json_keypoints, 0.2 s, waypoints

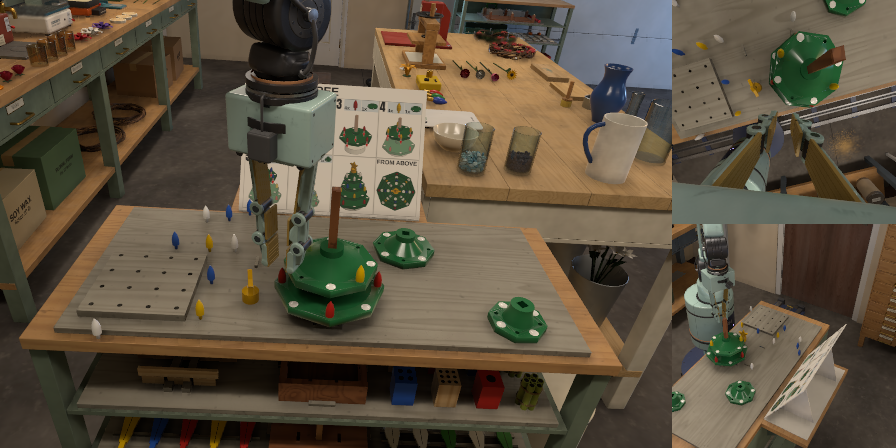R 350 -339 173, 0 -1 -100, -40 -92 1, 28. Camera -282 -390 613, 85 -3 -52, 0 -100 6
{"arm": {"points": [350.9, -337.3, 292.9, 359.9, -316.7, 172.6, 341.1, -360.5, 173.2]}}

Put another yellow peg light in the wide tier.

{"arm": {"points": [367.9, -322.5, 292.9, 368.4, -299.1, 172.8, 368.1, -346.7, 173.0]}}
